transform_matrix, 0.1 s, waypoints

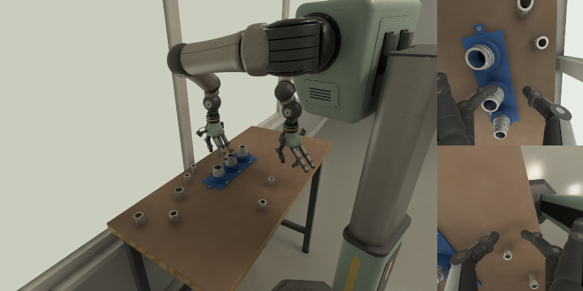R 284 -98 86, -2 0 -100, -100 0 2, 38, tips 0 -29 145, 23 103 129, 0 27 146, -23 103 129. L 556 90 107, -2 1 -100, 100 0 -2, 44, tips 0 32 145, 23 -102 130, 0 -30 147, -23 -101 131. Base. Camera -272 716 645, 71 -55 -44, -63 -77 -5
right matrix: -0.005 -1.000 -0.021 0.284 -1.000 0.005 -0.001 -0.098 0.001 0.021 -1.000 0.086; gripper: 0.038; thumb: 0.000 -0.029 0.145; index: 0.023 0.103 0.129; middle: 0.000 0.027 0.146; ring: -0.023 0.103 0.129
left matrix: -0.004 1.000 -0.016 0.556 1.000 0.004 0.008 0.090 0.008 -0.016 -1.000 0.107; gripper: 0.044; thumb: 0.000 0.032 0.145; index: 0.023 -0.102 0.130; middle: 0.000 -0.030 0.147; ring: -0.023 -0.101 0.131
base: 0.000 0.000 0.000

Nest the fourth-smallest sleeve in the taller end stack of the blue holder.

right matrix: -0.004 -1.000 -0.013 0.284 -1.000 0.004 -0.004 -0.098 0.004 0.013 -1.000 0.086; middle: 0.000 0.027 0.147; ring: -0.023 0.104 0.129
left matrix: -0.002 1.000 -0.019 0.565 1.000 0.002 0.002 0.190 0.002 -0.019 -1.000 0.094; index: 0.023 -0.104 0.129; middle: 0.000 -0.029 0.147; ring: -0.023 -0.103 0.128
